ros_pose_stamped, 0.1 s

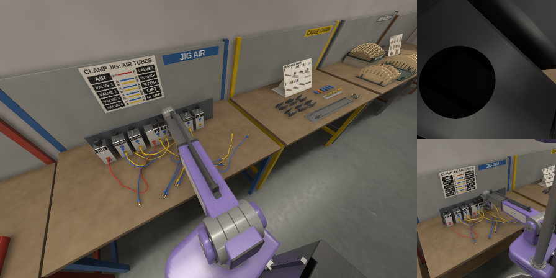R 765 -182 41, 13 51 -85, -18 -83 -53, 0, tips 20 36 104, 19 58 104, 7 32 70, -8 29 64, -17 31 56. Base. Camera 18 118 838, 51 -45 -73, -66 -75 0
pose: {position: {x: 0.7645, y: -0.1816, z: 0.0408}, orientation: {x: -0.955, y: 0.106, z: -0.040, w: 0.274}}
gripper: {position: 0.0000}
thumb: {thumb_x: 0.0197, thumb_y: 0.0363, thumb_z: 0.1044}
index: {index_x: 0.0191, index_y: 0.0579, index_z: 0.1036}
middle: {middle_x: 0.0067, middle_y: 0.0324, middle_z: 0.0698}
ring: {ring_x: -0.0079, ring_y: 0.0291, ring_z: 0.0641}
little: {little_x: -0.0168, little_y: 0.0309, little_z: 0.0560}
base: {forward: 0.0000, left: 0.0000, turn_left: 0.000}

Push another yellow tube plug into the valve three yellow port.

pose: {position: {x: 0.7628, y: -0.1808, z: 0.0404}, orientation: {x: -0.955, y: 0.106, z: -0.038, w: 0.274}}
gripper: {position: 0.0005}
thumb: {thumb_x: 0.0190, thumb_y: 0.0503, thumb_z: 0.0942}
index: {index_x: 0.0225, index_y: 0.0426, index_z: 0.0930}
middle: {middle_x: 0.0067, middle_y: 0.0324, middle_z: 0.0697}
ring: {ring_x: -0.0083, ring_y: 0.0285, ring_z: 0.0635}
little: {little_x: -0.0167, little_y: 0.0307, little_z: 0.0564}
base: {forward: 0.0001, left: 0.0000, turn_left: 0.000}
